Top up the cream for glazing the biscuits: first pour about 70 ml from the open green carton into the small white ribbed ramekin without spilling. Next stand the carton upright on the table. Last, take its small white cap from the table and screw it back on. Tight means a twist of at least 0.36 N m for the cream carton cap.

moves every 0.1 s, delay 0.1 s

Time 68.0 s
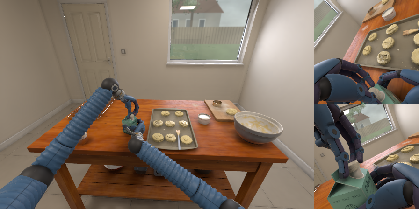C526 R460629430435531569569488571075t514495643i523585643m506585643r489587638e577654315 L463608429500600500437500423031t515480646i524433642m505435642r491464558e386623332

L502499500500491500500t501500500
L502499500500486500500t499502498i499504499m502502500r500504513
L502498499500482500500t499503499i499502500m502501500
L501498499501484501500t500490500i499507498m501505498r500503508
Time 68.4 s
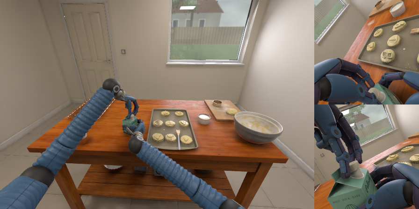C526 R460629430435531569569488571075t514495643i523585643m506585643r489587638e577654315 L463608430501600500449500414032t515482645i524435642m506436642r491467564e386623331

L501498499501491501500t501475500i499512497m500512496r500499497
Lt501473499i499513496m499512496r500500496
Lt501483500i499509498m500508498r500499496
Lt502475498i498512496m499512495r500499497
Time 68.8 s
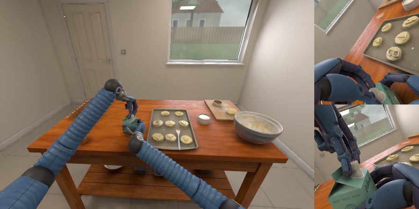C526 R459629431435531569569488571075t515496643i523585643m506585643r489587638e577654315 L463608430500600500459500409024t514478645i524438641m506439641r491468566e387624332

Lt503467497i497515495m500515494r500499497
Lt503465496i497516494m499516493r500499497
Li497517494m500517493r500499497
Lr500499497
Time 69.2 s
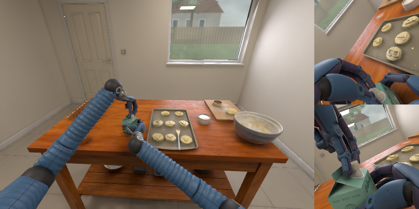C526 R459629431435531569569488571075t515496643i523585643m506585643r489587638e577654315 L463608430500600501459500409023t514477645i524439642m506439642r491466562e387624332

Lr500499497
Rt501530504i499477496r500496499
hold
L501499499500503500500
